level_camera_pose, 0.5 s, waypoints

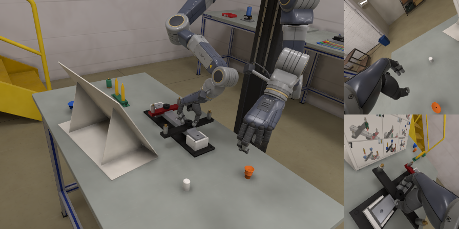R 89 553 919, 0 100 0, -83 0 55, 30, tips 15 23 124, 24 69 125, 5 68 125, -10 43 56, -22 42 51. L 234 440 626, 0 100 0, 68 0 74, 44, tips 15 -17 124, 23 -76 126, 6 -76 125, -10 -40 66, -21 -39 59. Base. Camera 635, 2 50 87, 100 -5 0
R522638480500600500417500555030t500500500i500500500m500500500r500500500l500500500 L558610406500600500568500574044t500500500i500500500m500500500r500500500l500500500 B500500500

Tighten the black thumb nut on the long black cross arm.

R522638480500600500414500450037t500498500i500504500m501505500r500497507l500498506 L558610407500600500568500574045t500499500m500499500l500500499
